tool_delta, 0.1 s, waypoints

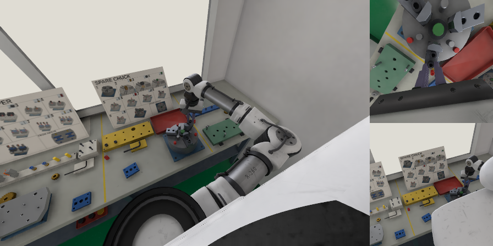R 32 501 468, -1 100 0, -99 -1 16, 15. Base. Head -26 49. Camera 1477, 0 75 66, 100 0 0

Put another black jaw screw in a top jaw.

R500498503500500528485 B500500500 E501500
